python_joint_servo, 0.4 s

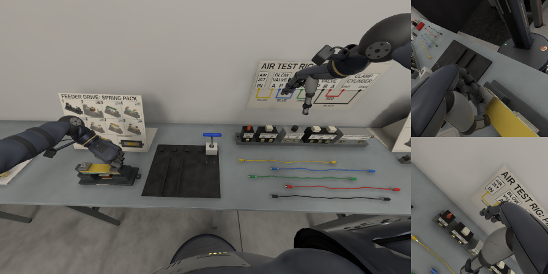R joints 2 111 11 117 95 -60 34, 468 -380 357, 0 0 -100, 100 0 0, 96, tips 15 -12 123, 21 106 124, 4 106 125, -13 107 122, -28 104 102. L joints 81 54 -99 73 125 -84 -111, 493 319 86, 0 1 -100, 55 83 1, 13, tips 17 -27 106, 17 -66 108, 7 -44 74, -10 -40 66, -21 -39 59. Torso joints 768. Base. Camera 128 -14 622, 65 -12 -75, -18 -98 0
right.servo_j([0.043, 1.940, 0.188, 2.050, 1.658, -1.043, 0.601])
right.gripper.move(0.096)
right.move_thumb(0.015, -0.012, 0.123)
right.move_index(0.021, 0.106, 0.124)
right.move_middle(0.004, 0.106, 0.125)
right.move_ring(-0.013, 0.107, 0.122)
right.move_little(-0.028, 0.104, 0.102)
left.servo_j([1.405, 0.936, -1.724, 1.278, 2.180, -1.465, -1.934])
left.gripper.move(0.013)
left.move_thumb(0.017, -0.027, 0.106)
left.move_index(0.017, -0.066, 0.108)
left.move_middle(0.007, -0.044, 0.074)
left.move_ring(-0.010, -0.040, 0.066)
left.move_little(-0.021, -0.039, 0.059)
torso.move(0.768)
base.move(0.000, 0.000, 0.000)

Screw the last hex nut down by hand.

right.servo_j([0.044, 1.941, 0.189, 2.048, 1.661, -1.045, 0.599])
left.servo_j([1.424, 1.204, -1.774, 1.612, 2.130, -0.888, -1.194])
left.move_thumb(0.018, -0.028, 0.106)
left.move_little(-0.021, -0.039, 0.058)
torso.move(0.767)
